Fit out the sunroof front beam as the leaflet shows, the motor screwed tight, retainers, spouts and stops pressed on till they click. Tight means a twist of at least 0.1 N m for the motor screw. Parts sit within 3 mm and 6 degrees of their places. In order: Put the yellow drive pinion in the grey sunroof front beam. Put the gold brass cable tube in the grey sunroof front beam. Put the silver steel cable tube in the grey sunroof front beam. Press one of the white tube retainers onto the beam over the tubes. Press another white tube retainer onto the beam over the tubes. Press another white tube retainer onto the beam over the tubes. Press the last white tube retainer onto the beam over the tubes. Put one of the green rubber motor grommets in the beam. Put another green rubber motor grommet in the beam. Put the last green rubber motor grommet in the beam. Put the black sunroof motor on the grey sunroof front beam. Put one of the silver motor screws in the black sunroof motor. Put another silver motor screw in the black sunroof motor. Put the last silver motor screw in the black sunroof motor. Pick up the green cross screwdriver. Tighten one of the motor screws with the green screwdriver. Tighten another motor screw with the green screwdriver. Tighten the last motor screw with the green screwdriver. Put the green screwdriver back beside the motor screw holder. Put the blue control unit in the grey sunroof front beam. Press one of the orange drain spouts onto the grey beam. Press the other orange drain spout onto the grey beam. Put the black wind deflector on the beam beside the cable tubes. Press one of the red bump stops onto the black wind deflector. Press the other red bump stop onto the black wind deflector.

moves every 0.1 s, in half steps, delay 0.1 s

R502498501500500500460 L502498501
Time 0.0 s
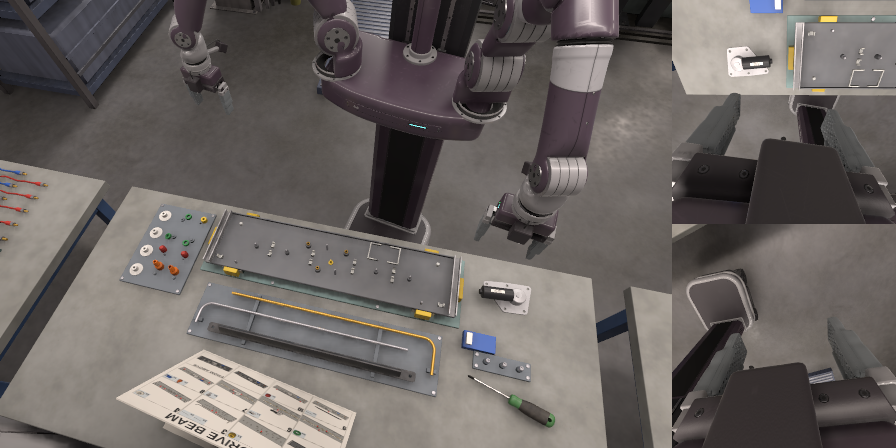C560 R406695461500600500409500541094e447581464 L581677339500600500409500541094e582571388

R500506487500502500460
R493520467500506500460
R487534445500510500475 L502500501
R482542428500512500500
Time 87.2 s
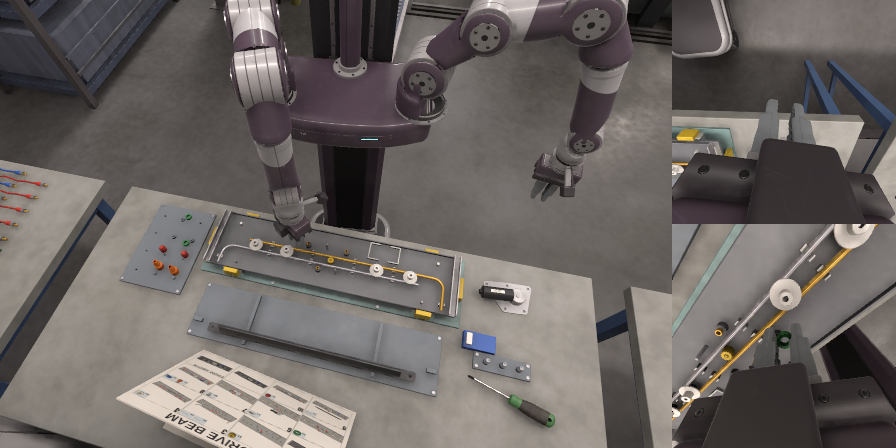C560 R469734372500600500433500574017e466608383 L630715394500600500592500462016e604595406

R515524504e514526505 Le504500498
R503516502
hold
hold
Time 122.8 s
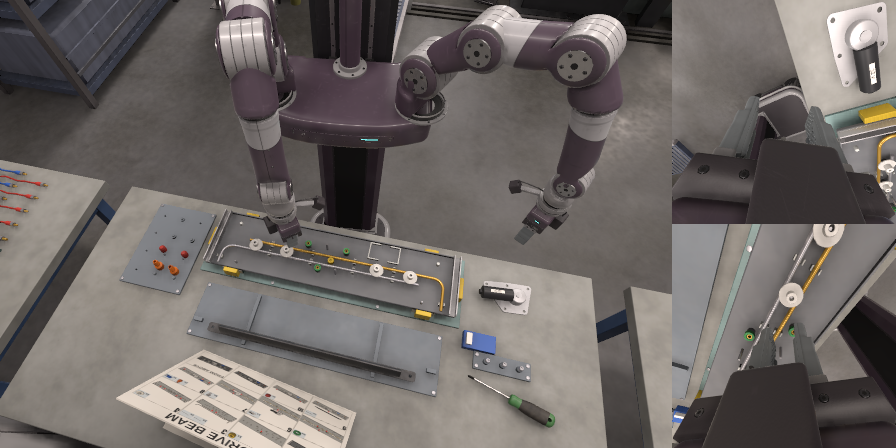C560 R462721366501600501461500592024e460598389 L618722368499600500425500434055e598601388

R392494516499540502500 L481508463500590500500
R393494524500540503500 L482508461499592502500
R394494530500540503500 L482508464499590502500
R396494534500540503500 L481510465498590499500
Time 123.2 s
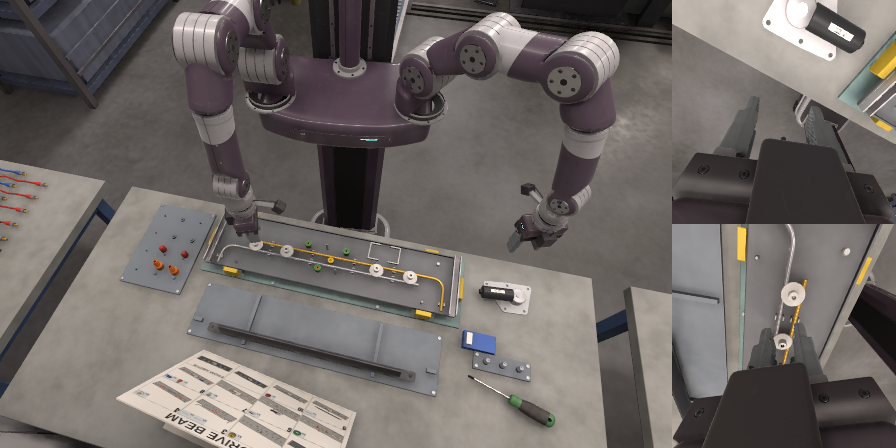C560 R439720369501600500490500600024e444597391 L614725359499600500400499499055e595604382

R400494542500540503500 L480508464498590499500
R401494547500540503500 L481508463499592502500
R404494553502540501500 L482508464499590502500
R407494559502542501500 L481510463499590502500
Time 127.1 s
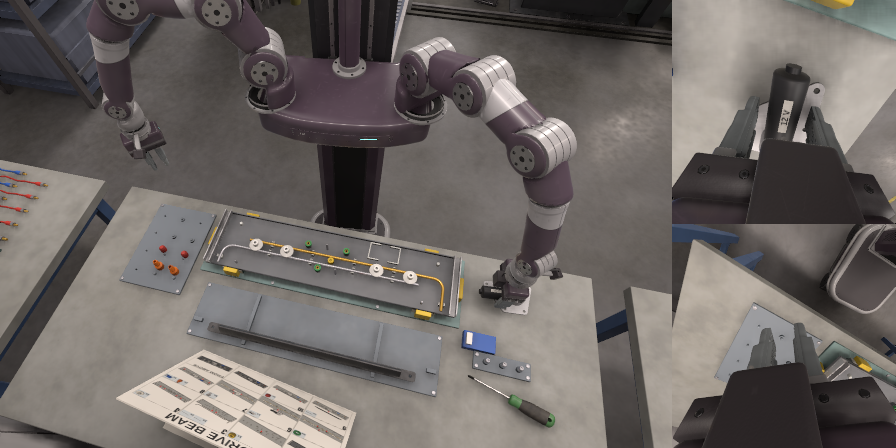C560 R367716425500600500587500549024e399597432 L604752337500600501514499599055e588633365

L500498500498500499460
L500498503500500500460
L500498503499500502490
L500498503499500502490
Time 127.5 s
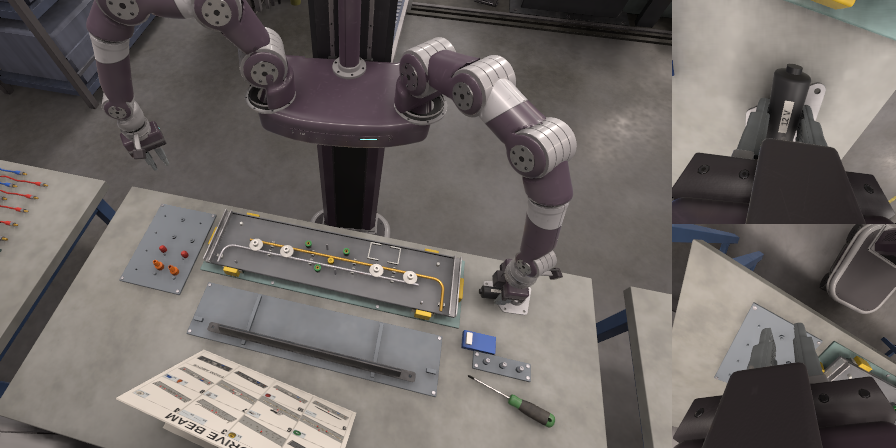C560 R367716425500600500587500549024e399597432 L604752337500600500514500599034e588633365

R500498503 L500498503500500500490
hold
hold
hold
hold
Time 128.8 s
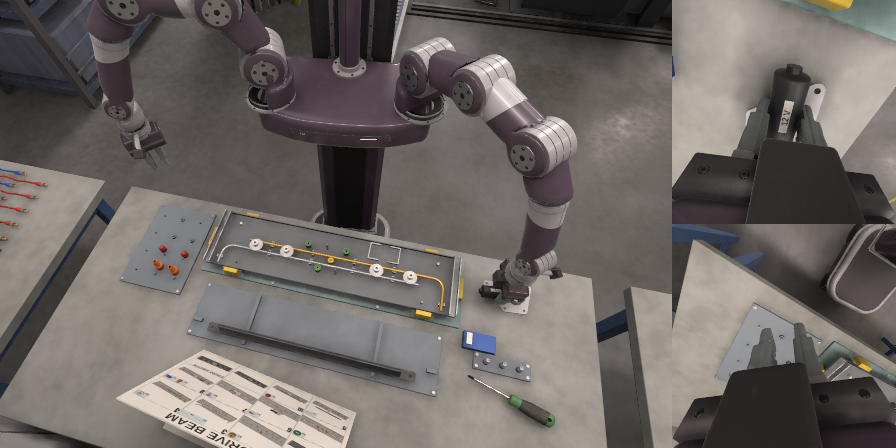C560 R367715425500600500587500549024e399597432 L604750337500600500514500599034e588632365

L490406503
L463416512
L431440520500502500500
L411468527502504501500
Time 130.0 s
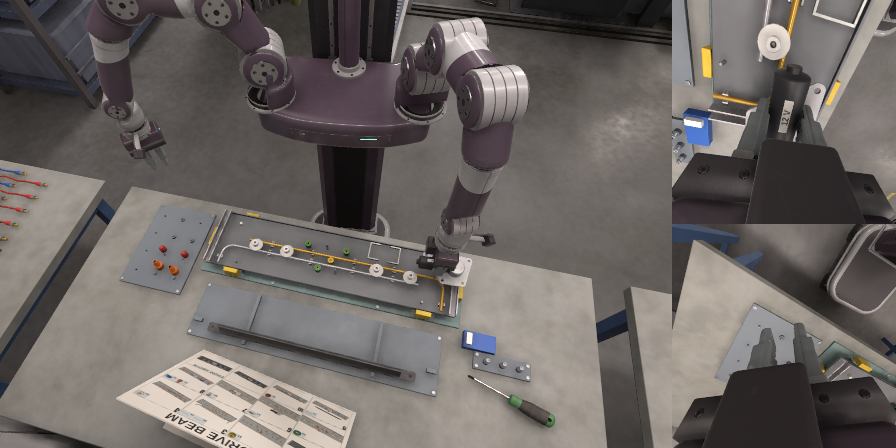C560 R366716425500600500587500549024e399597432 L557729350500600499517500598034e555605366

L398496530502504501500
L399498533
L400498532499502502500
L400496532
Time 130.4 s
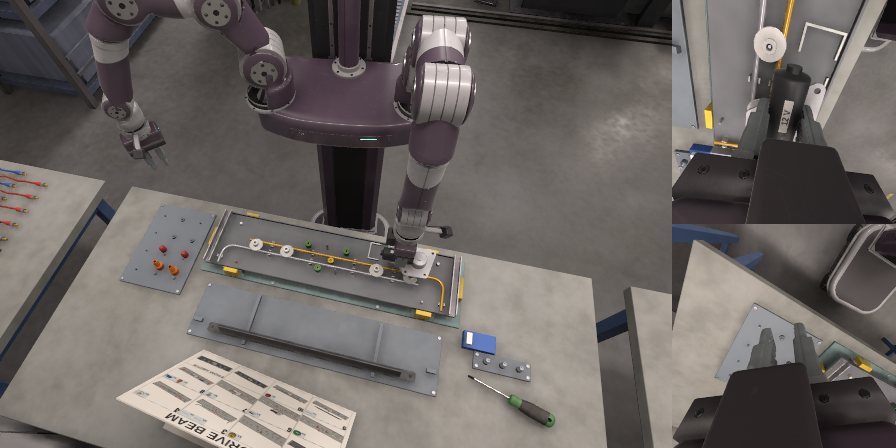C560 R366716425500600500587500549024e399597432 L533730357500600500519500598034e536604367

L400494532500502500500
L400494529500504500500
L398496528
L400496529500502500500
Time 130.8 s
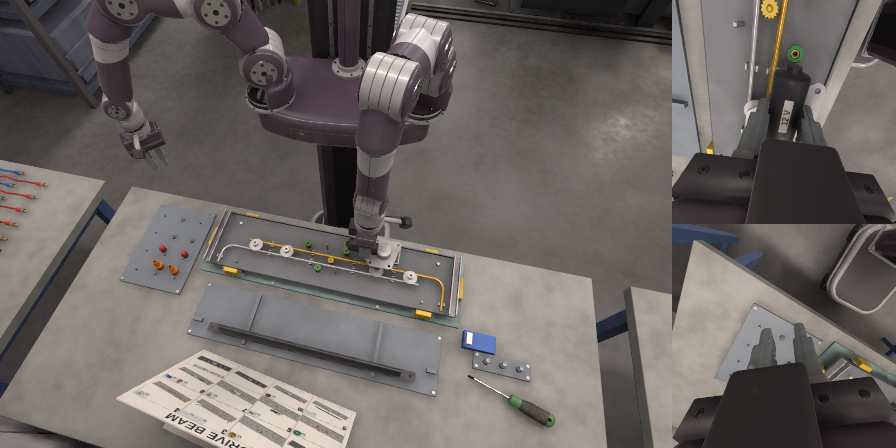C560 R366716425500600500587500549024e399597432 L511730363500600500521500598034e516604373

L402496529500502500500
L412496526500502500500
L429498524500502500500
L453506515
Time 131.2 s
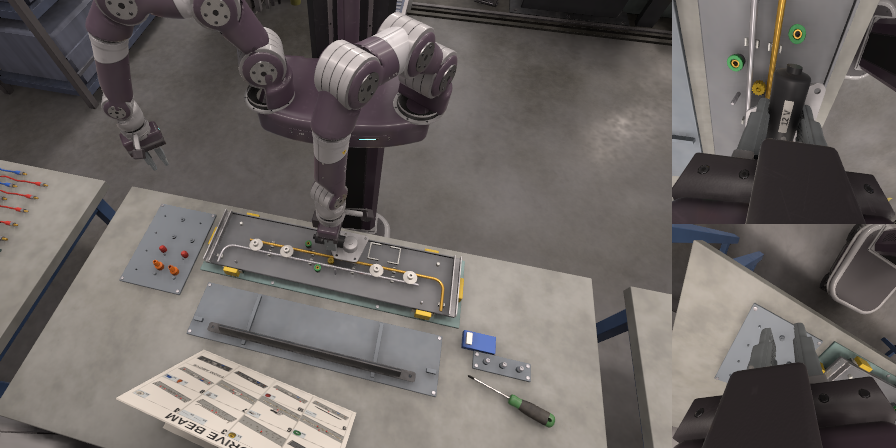C560 R366716425500600500587500549024e399597432 L490730369501600500522500597034e501605381

L477514507
L494510505
hold
hold
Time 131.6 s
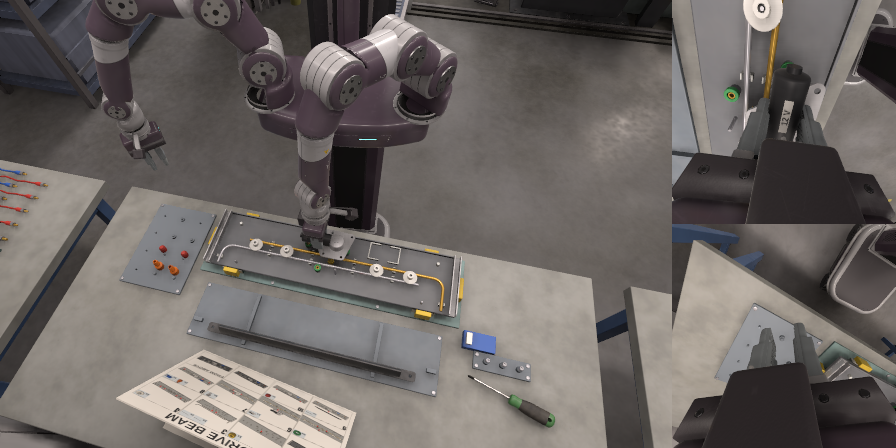C560 R366716425500600500587500549024e399597432 L482732371500600500523500597034e496608384

L502496501
L500496497
L491498483
L484498468
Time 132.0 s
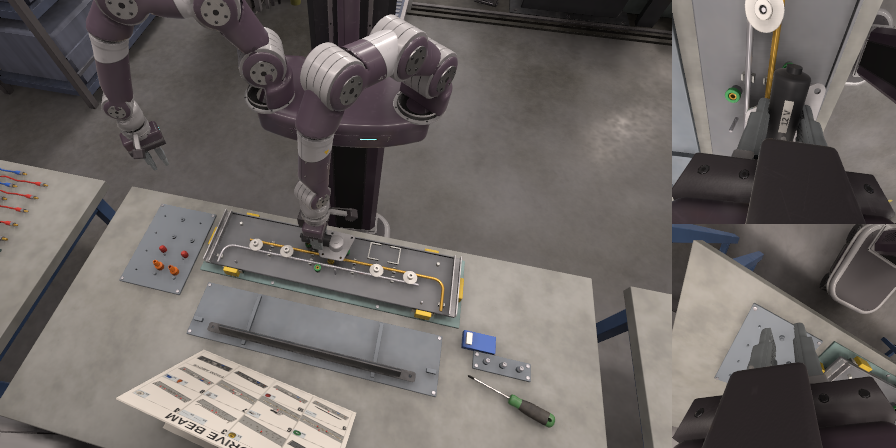C560 R366716426500600500587500549024e399597432 L482732370500600500523500597034e496608384

L484496465
L488496473
L494496488
hold
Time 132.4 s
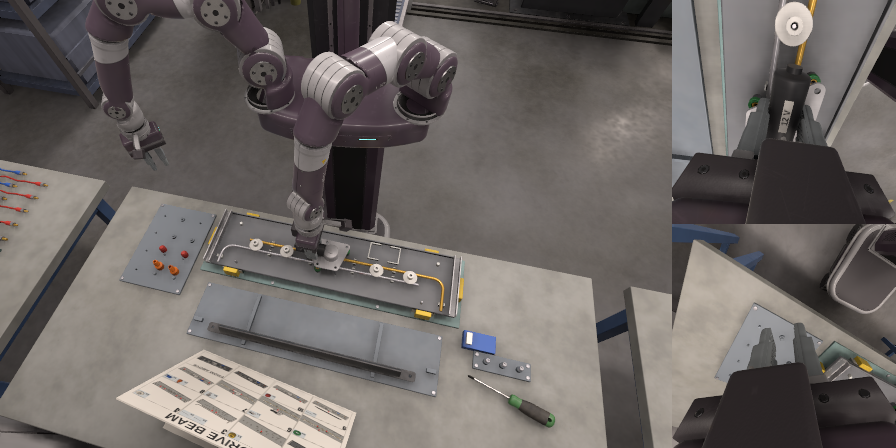C560 R366716425500600500587500549024e399597432 L479733364500600500523500597034e497611381

hold
hold
hold
hold
L503498502
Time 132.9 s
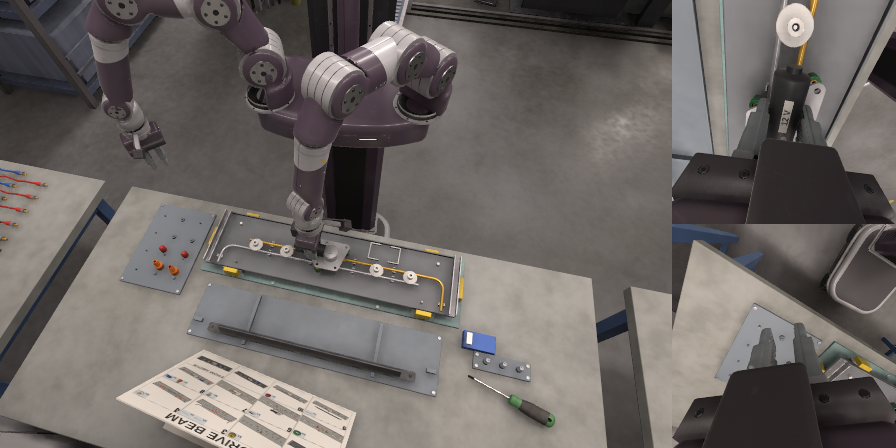C560 R366716425500600500587500549024e399597432 L478733364500600500523500597034e497611381

hold
hold
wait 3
L502500501
L502504501
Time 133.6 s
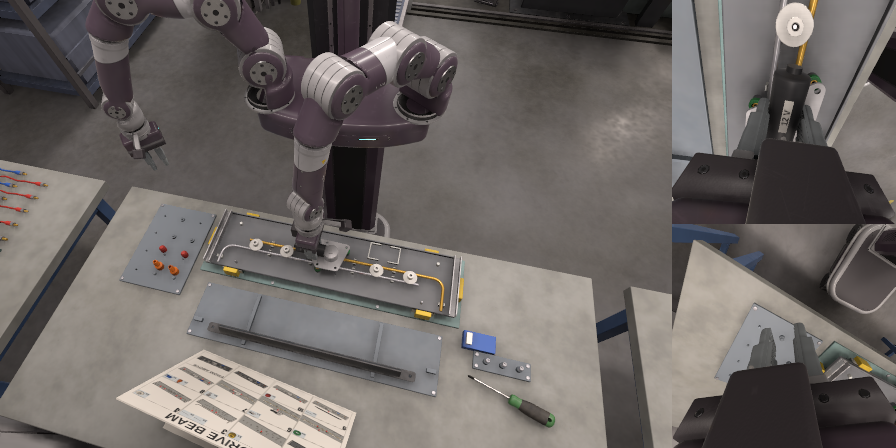C560 R366716425500600500587500549024e399597432 L479733364500600500523500597034e496611381

L503506502
L503506502
L502508501
L502508501
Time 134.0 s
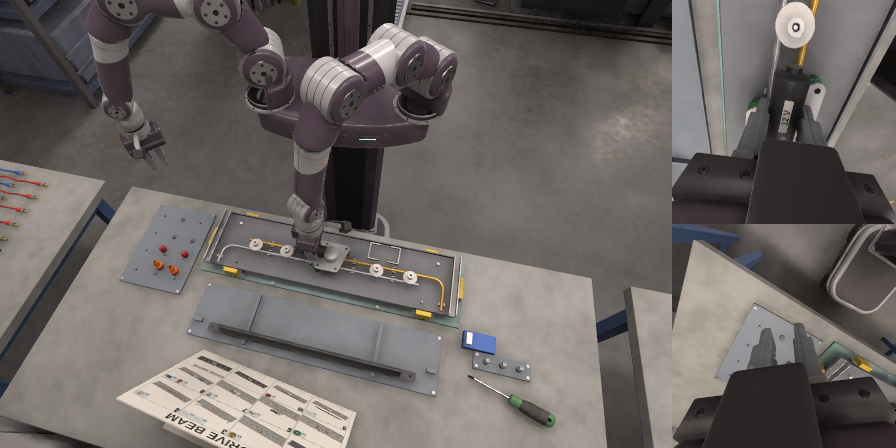C560 R366716425500600500587500549024e399597432 L479735364500600500523500597034e496613381

L503506502
L503502502
hold
hold
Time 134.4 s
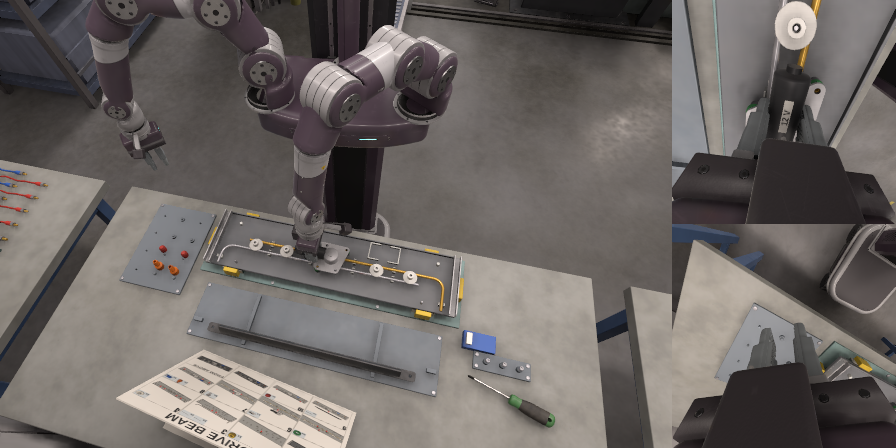C560 R366716425500600500587500549024e399597432 L478737364500600500523500597034e496615380

L502496501500500500500
hold
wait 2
L502498501500500500510
hold
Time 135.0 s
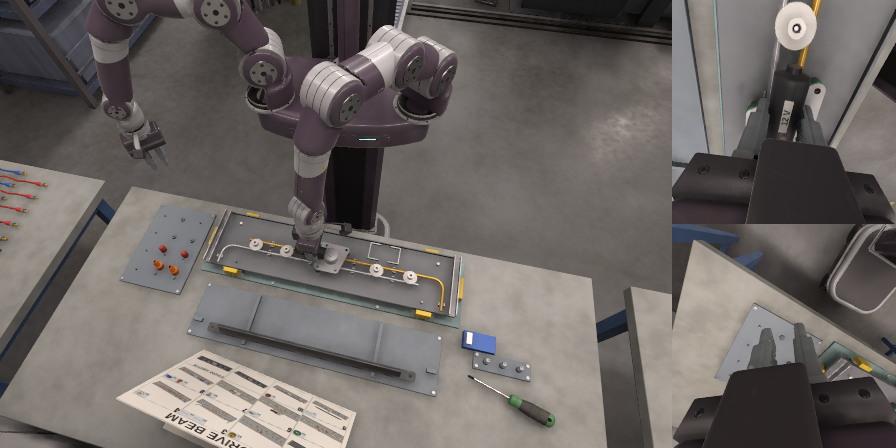C560 R366716425500600500587500549024e399597432 L478737364500600500523500597034e496615380

hold
hold
L504494501
L508472499500498500500
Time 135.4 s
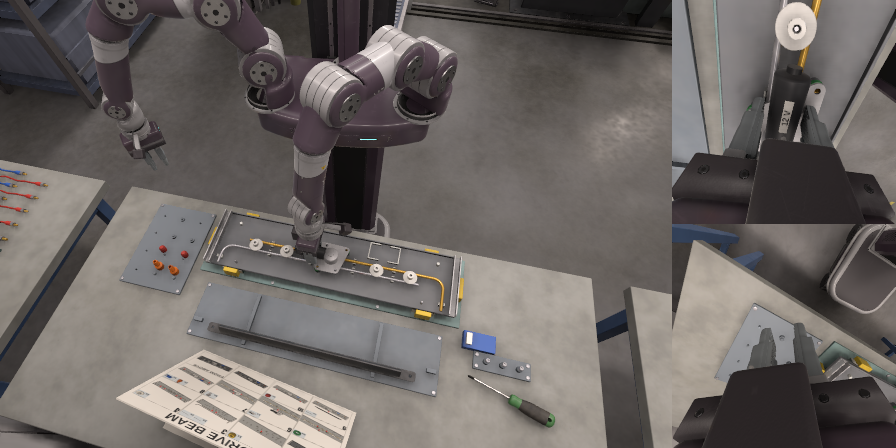C560 R366716425500600500587500549024e399597432 L478737364500600500523500597044e496615380

L519450495500492500479
L553452487500476500500
L583464478500462500500
L599480473500454500500
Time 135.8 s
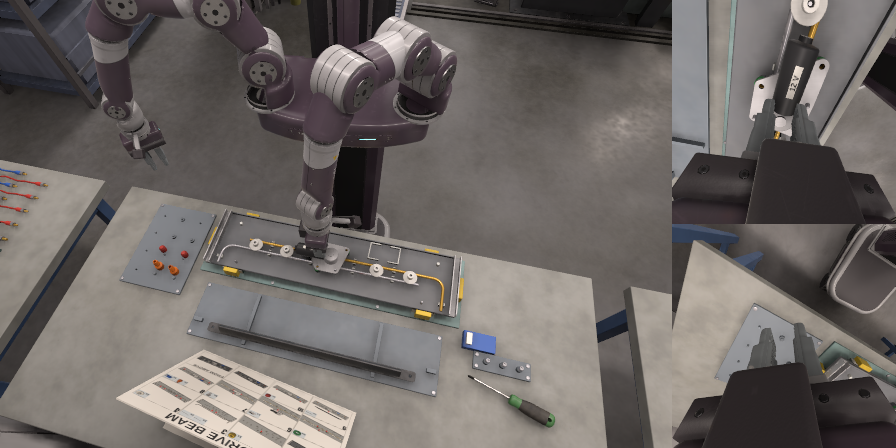C560 R366716426500600500587500549024e399597432 L486728361499600500510500599023e501607380

L605494472501452498500
L608500472500450497500
L608500472500450497500
L608500472500450500500
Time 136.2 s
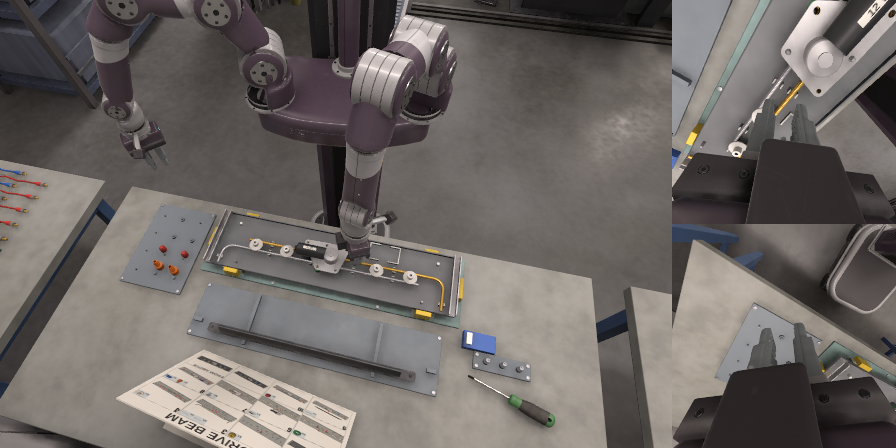C560 R366716425500600500587500549024e399597432 L509726355499600500474500597023e516603373

L608500472500452500500
L608498472500452497500
L606498470500450497500
L606500470500450497500
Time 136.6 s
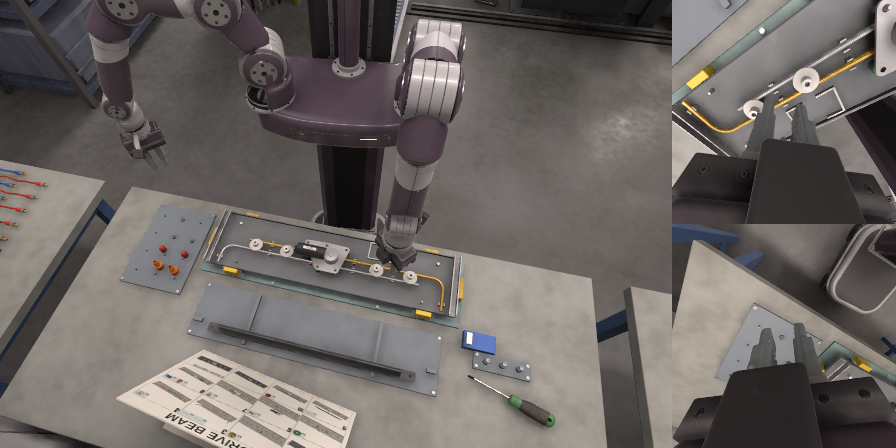C560 R366716425500600500587500549024e399597432 L532726348499600500441499580023e534602367

L608500472500450497500
L608500472498452499500
L609500470498450499500
L609500470500450497500
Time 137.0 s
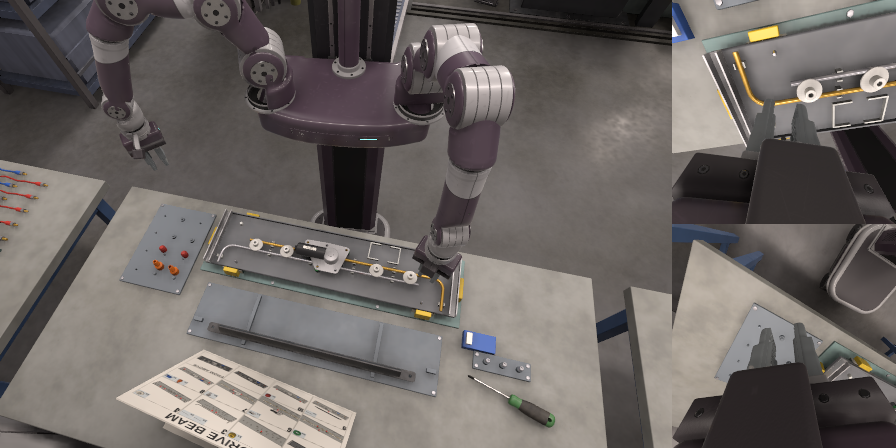C560 R366716425500600500587500549024e399597432 L555726341499600500415499553023e551603364

L608500472501452498500
L606500470500452497500
L602500472500452497500
L591500477500458497500
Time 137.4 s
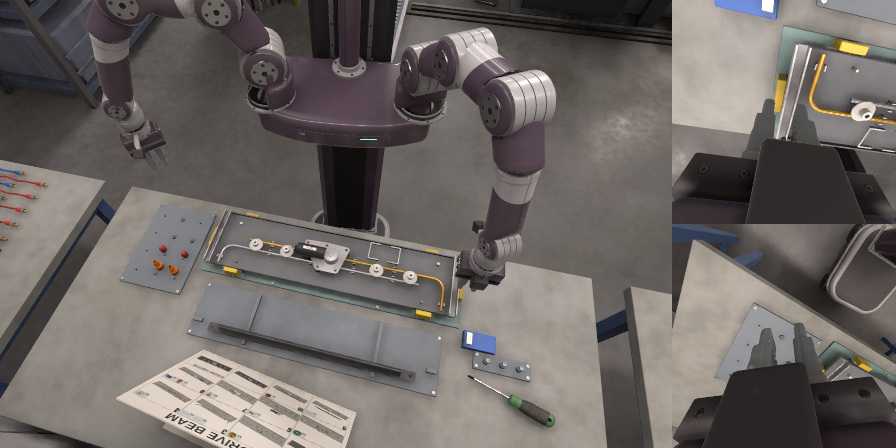C560 R366716425500600500587500549024e399597432 L578726334499600500402499519023e567607364

L577500481500464497500
L559500485498472499500
L540500490498482499500
L521500496500490497500
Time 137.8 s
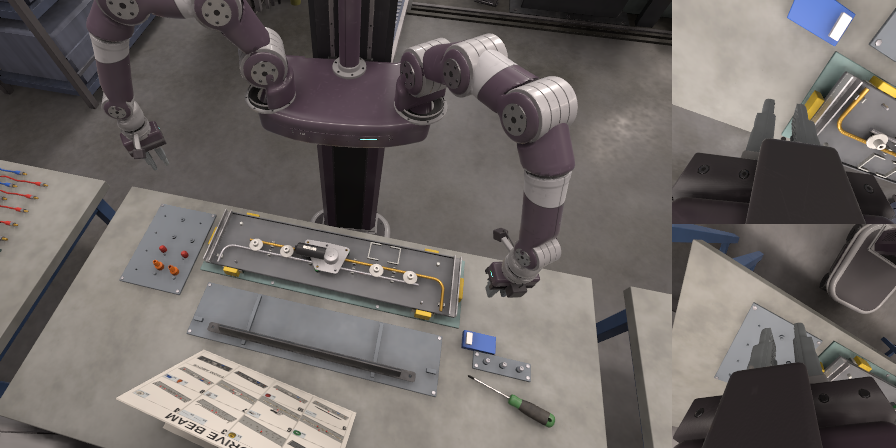C560 R367715425500600500587500549024e399597432 L593727330499600500400499494023e577611365

L507498500
L502498501500500500500
hold
hold
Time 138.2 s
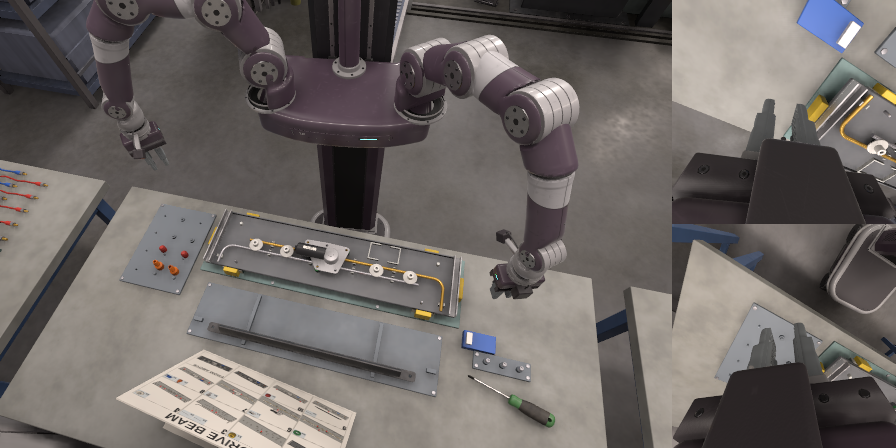C560 R366716425500600500587500549024e399597432 L595726330500600500400500491023e578612365

B500501499
B500507494
B501519486
B502532476
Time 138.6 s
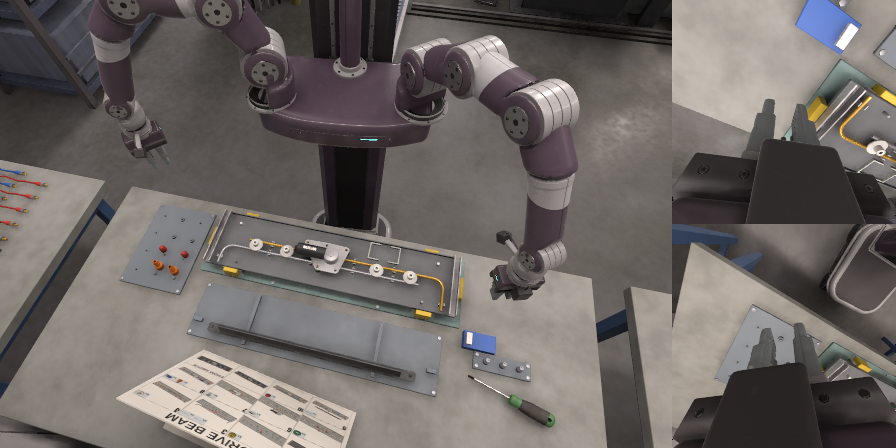C560 R367716427501600500588499547024e400597433 L594726328500600500400500493023e579612364

B502543467
B503552460
B504558454
B504560452
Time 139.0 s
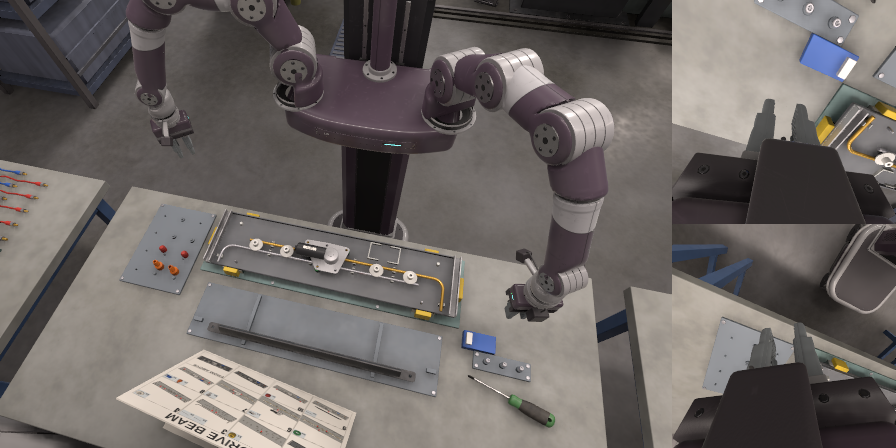C560 R387715438500600500593500538024e417597439 L602727315500600500400500504023e588613354

B504560453
B503556456
B503550460
B502541468
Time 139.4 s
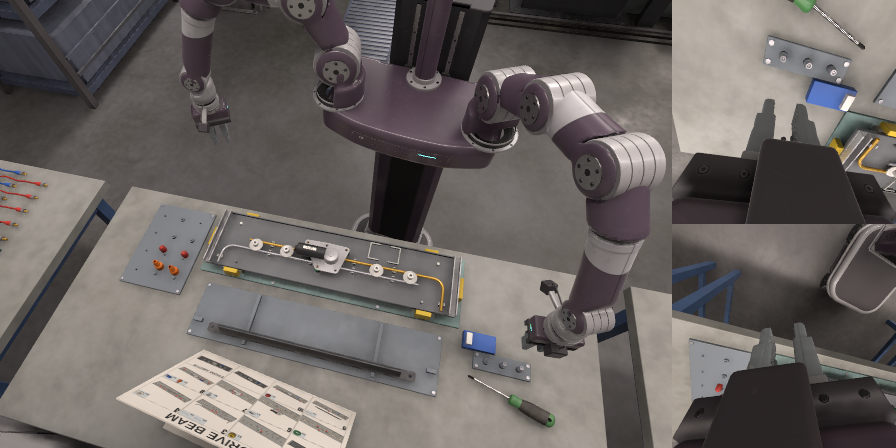C560 R411715448500600500597500524024e441597446 L606727297500600500402500518023e598612337

B501530477
B501517487
hold
hold
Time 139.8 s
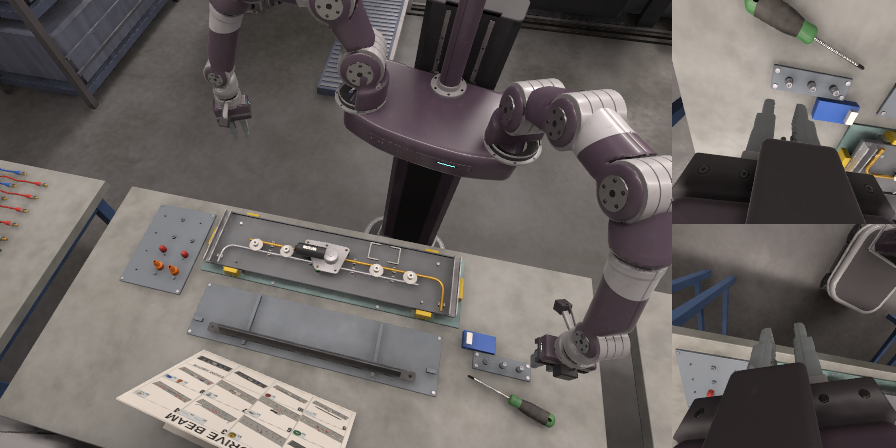C560 R423715452500600500598500518024e454597448 L608727288500600500403500524023e603612328

hold
hold
hold
hold
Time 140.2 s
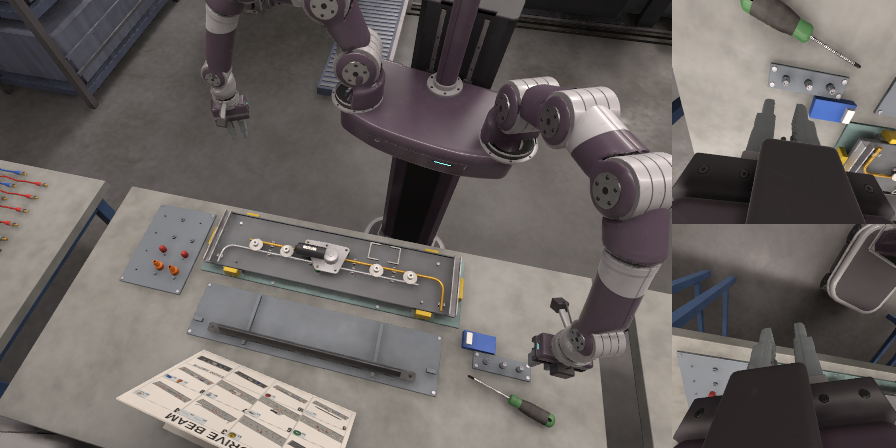C560 R421716452500600500598500518024e454597448 L607726289500600500403500524023e603612328

hold
hold
hold
hold
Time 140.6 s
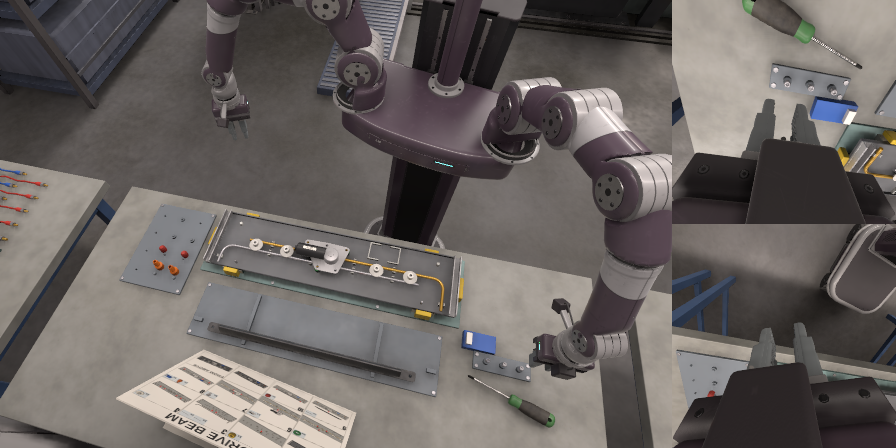C560 R421716452500600500598500518024e454597448 L607727289500600500403500524023e603612328

L500522503
L499548504
L498564503
L498568503
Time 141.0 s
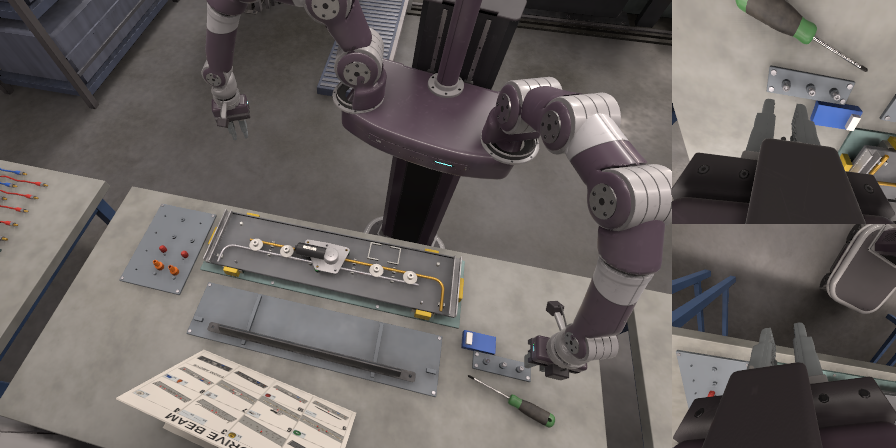C560 R421716452500600500598500518024e454597448 L607734289500600500403500524023e603617326

L498562503
L498550503
L499536504
L502524504
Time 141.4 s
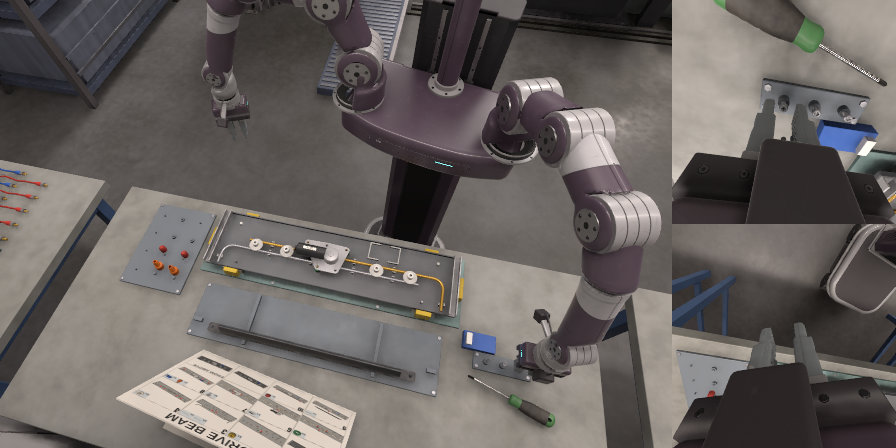C560 R421715452500600500598500518024e454597448 L606747289500600501403500523023e603628323

L502512501
hold
hold
L500498503500500500478
hold
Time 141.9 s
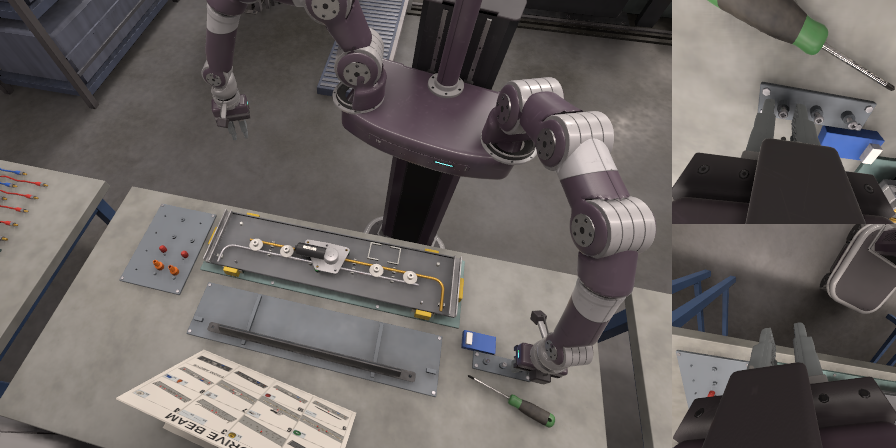C560 R421716452500600500598500518024e454597448 L606749289500600500403500523023e603632323

hold
hold
hold
hold
hold
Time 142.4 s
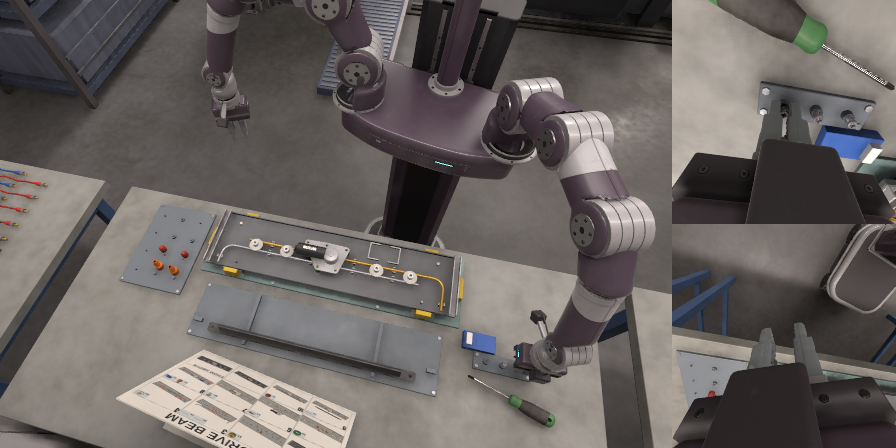C560 R421716452500600500598500518024e454597448 L606749290500600500403500523010e603631323

hold
L502474501
L502446501
L502422501
L498406503
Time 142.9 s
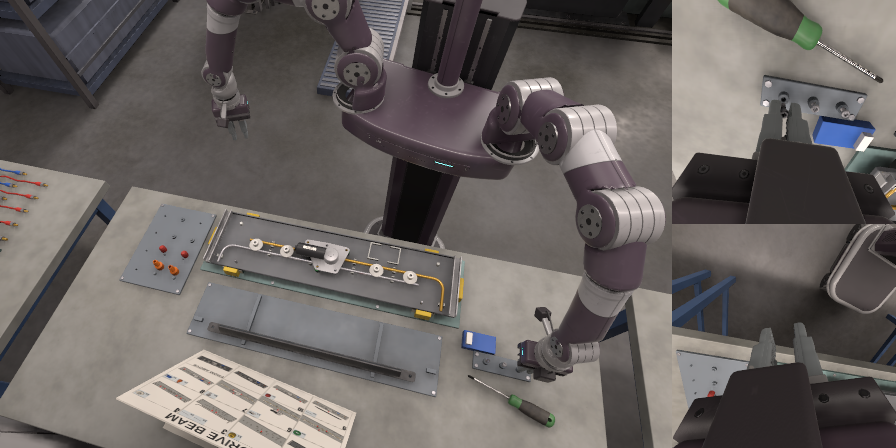C560 R421715452500600500598500518024e454597448 L606742290500600500403500524010e603626324

L478408519
L456422534
L433452547
L419482559
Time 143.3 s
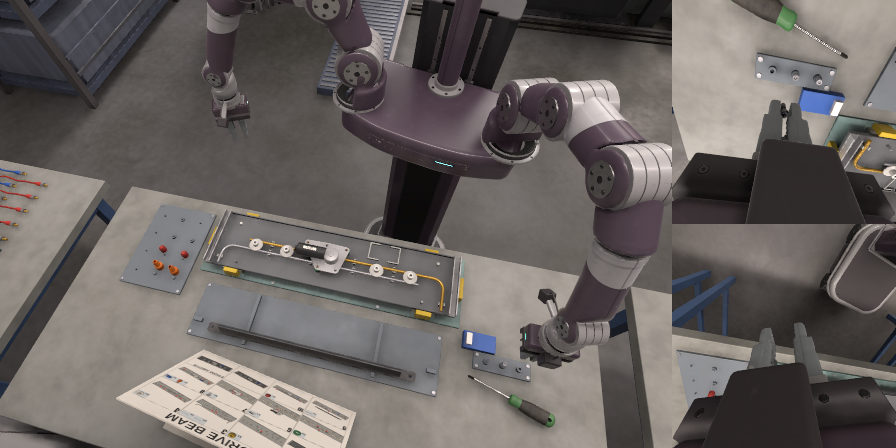C560 R422715452500600500598500518024e454597448 L599723294500600499403501523010e599608329

L414496565
L413498567
L414498565
L414500565
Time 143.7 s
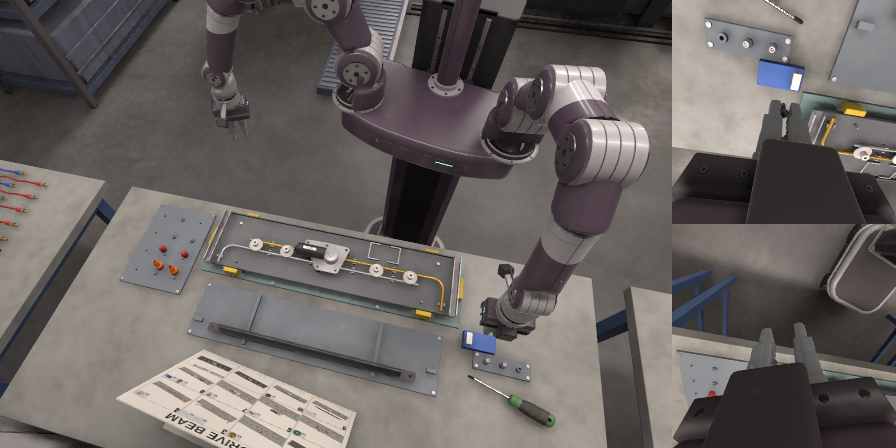C560 R421716452500600500598500518024e454597448 L580722308501600500403501523010e586602334

L413500567
L414498565
L414500565
L414500565
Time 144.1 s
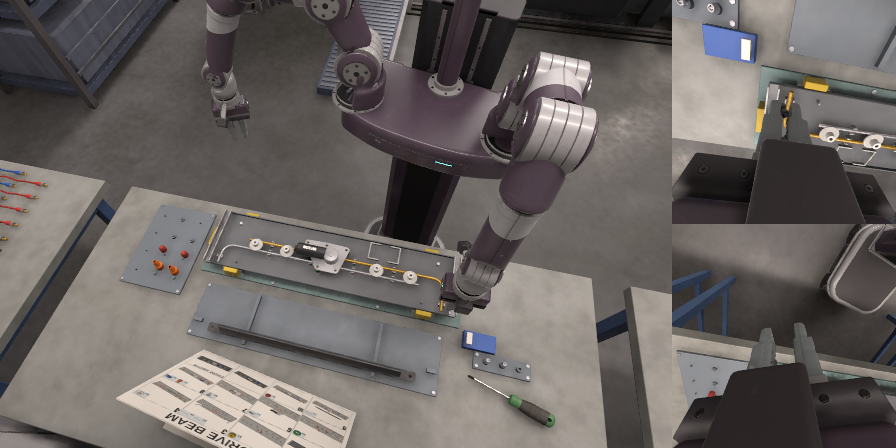C560 R421716452500600500598500518024e454597448 L561722322501600500403501523010e571600341

L416500567
L414498565
L413498564
L414500565
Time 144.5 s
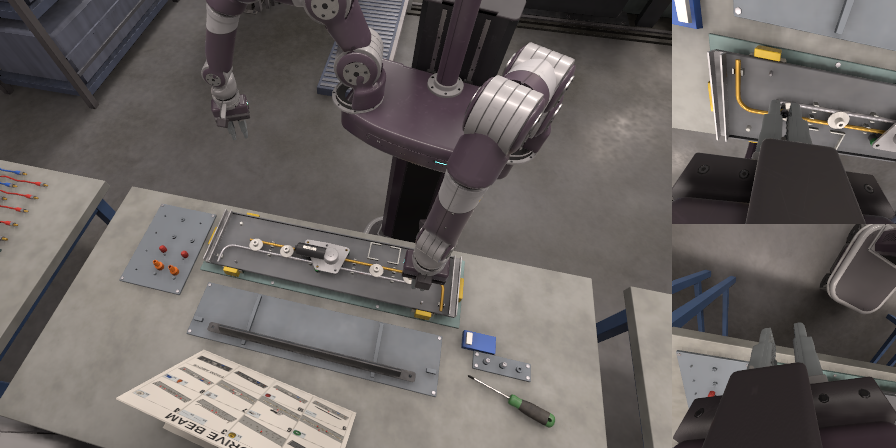C560 R421716452500600500598500518024e454597448 L542722336501600500403501523010e556599350

L414500565
L414500565
L416500564
L414498565499500502500
